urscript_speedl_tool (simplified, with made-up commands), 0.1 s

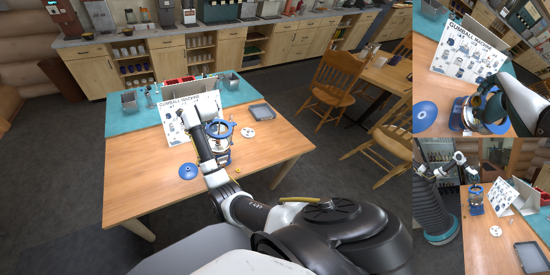R -16 540 547, 0 100 0, -5 0 100, 37, tips 15 21 124, 24 73 125, 6 73 125, -10 40 66, -22 40 59. Base. Head -25 48. Camera 839, 0 74 67, 100 0 0

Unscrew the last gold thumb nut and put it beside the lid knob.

speedl(in_tool([-0.002, -0.005, 0.022, 0.00, 0.00, 0.00]), a=5)
rq_move(157)
set_thumb([0.000, 0.000, 0.000])
set_index([0.000, 0.000, 0.000])
set_middle([0.000, 0.000, 0.000])
set_ring([0.000, 0.000, 0.000])
set_little([0.000, 0.000, 0.000])
set_base([0.000, 0.000, 0.00])
set_head([0.00, 0.00])
